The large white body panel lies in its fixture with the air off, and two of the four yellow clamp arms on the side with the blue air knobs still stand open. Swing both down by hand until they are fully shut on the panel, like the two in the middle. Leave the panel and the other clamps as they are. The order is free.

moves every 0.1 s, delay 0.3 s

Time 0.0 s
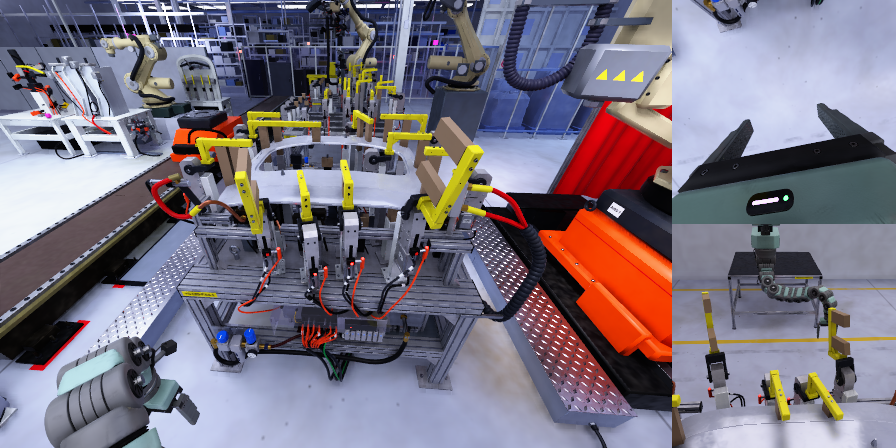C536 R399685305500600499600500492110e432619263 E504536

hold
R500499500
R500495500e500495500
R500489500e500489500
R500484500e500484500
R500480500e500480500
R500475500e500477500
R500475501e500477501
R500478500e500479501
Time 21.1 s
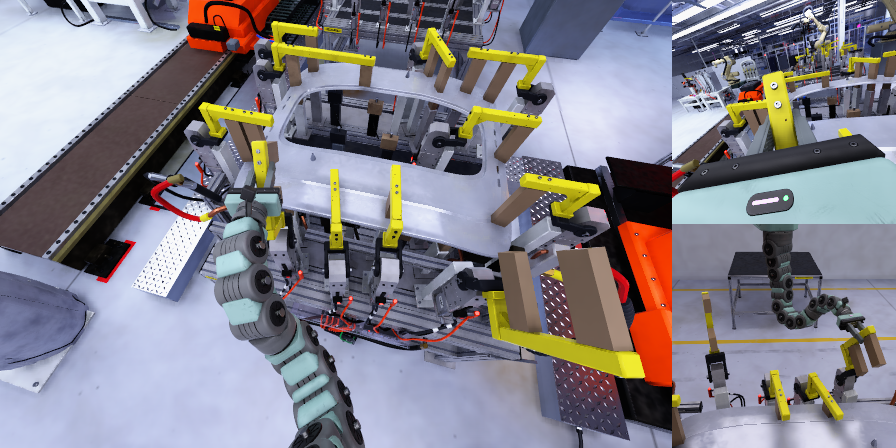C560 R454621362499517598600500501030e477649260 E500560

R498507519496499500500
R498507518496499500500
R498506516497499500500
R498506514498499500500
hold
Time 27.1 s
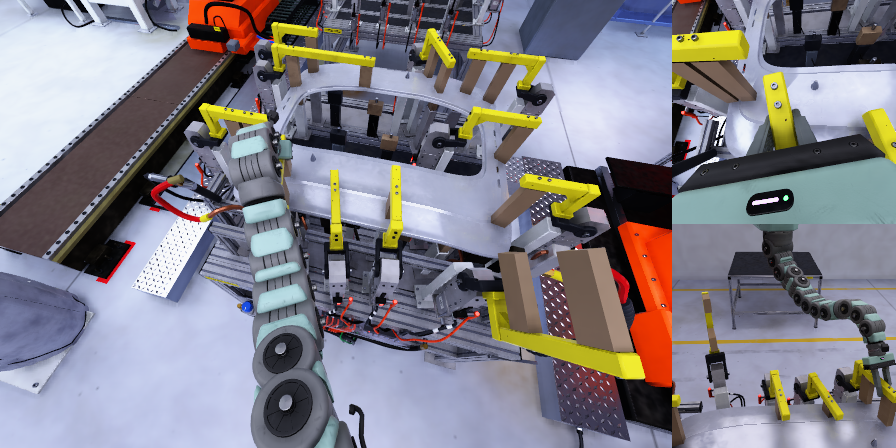C560 R454656404500581559600500500030e468611309 E500560

R500509502497499500500
R500509502
R499508501498500500500
R499507501
R500500499500500500500
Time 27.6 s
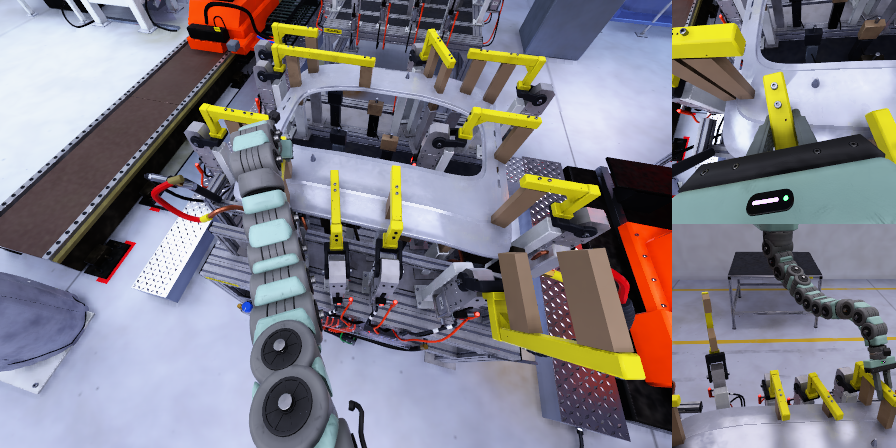C560 R454659405500583555600500500030e467608311 E500560

R500493495501500500500
hold
hold
hold
hold
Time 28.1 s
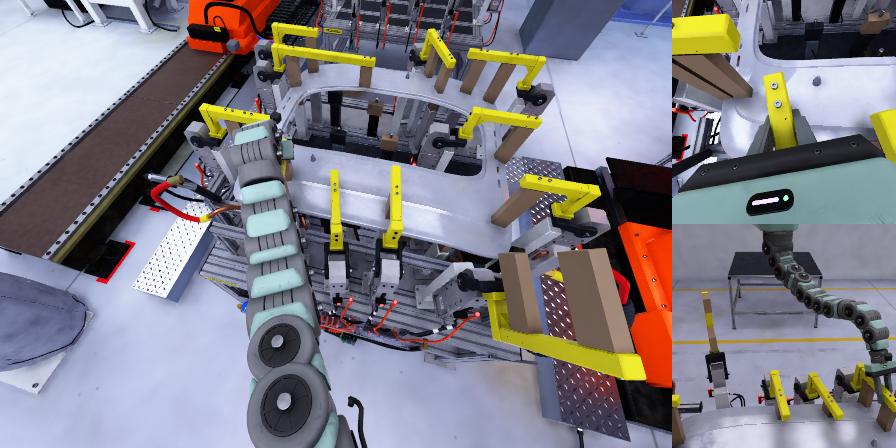C560 R454662406500585553600500500030e467605314 E500560

R499492494
R499493494
R499494495
R500496496
R500497497
R500498498
R500499499
R500500500
R500501502
hold
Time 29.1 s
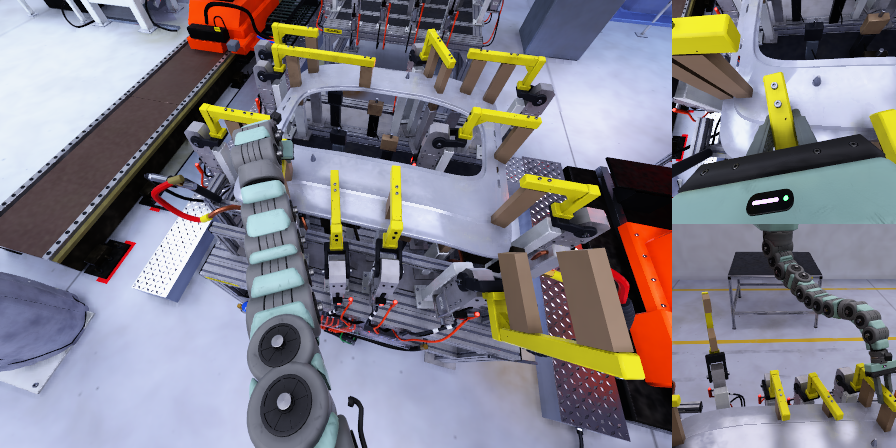C560 R454662407500585553600500500030e467605314 E500560

hold
hold
hold
hold
R500503502
R500504503
R500505503
R500506504
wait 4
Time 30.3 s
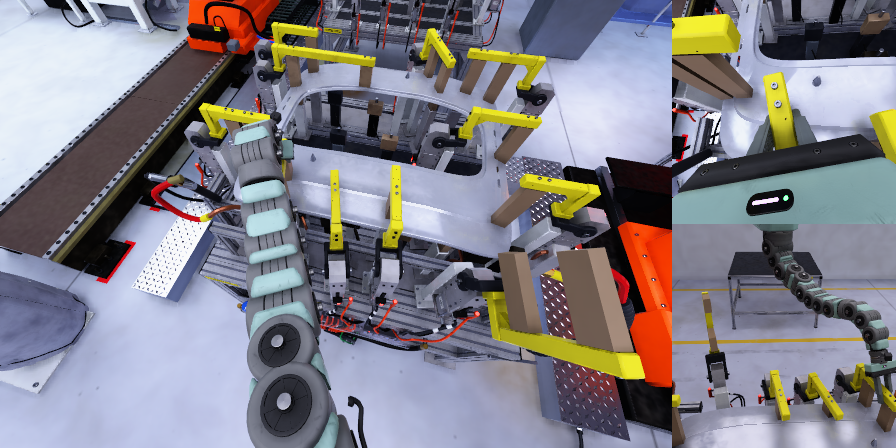C560 R454662407500585553600500500030e467605314 E500560

hold
R500504502
R500502500500499500536
hold
hold
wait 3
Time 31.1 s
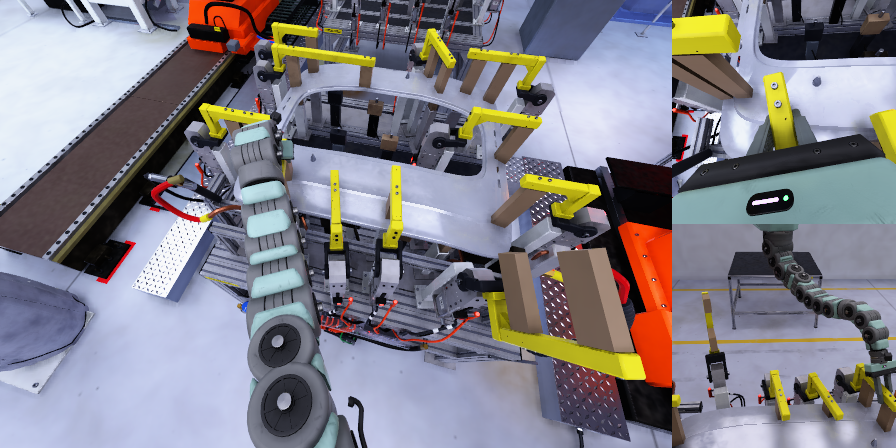C560 R454662407500585553600500500030e467605314 E500560

hold
hold
R500498499500500500506
R499491496501500500500
R499483493503500500508
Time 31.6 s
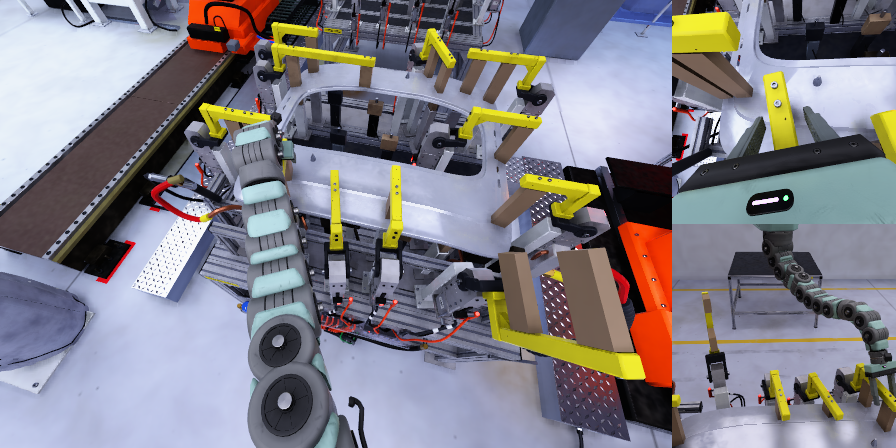C560 R454663407499585553600500501066e467605314 E500560

R499476488504500500500
R500472483505500500510
R500468479507500500500
R500468475508500500500
R500469474510500500500
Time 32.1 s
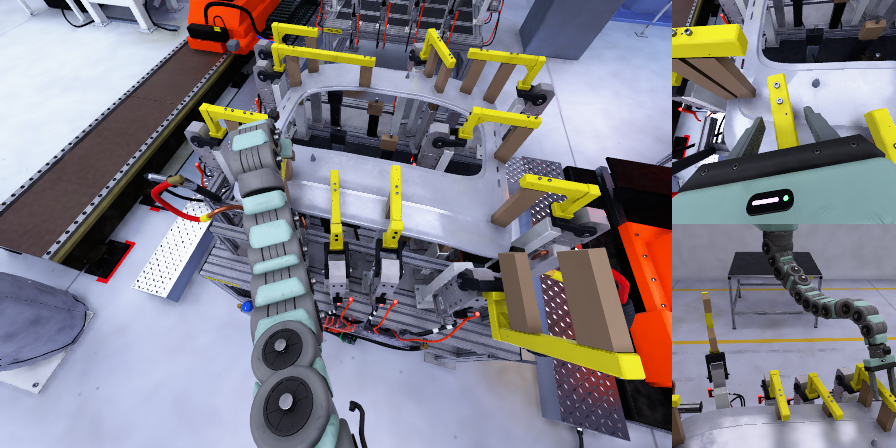C560 R453654403499582557600500502076e468610308 E500560

R499472473511500500504
R499479471513501500500
R500483471514501500500
R501489468515500500500
R502490469516500499504
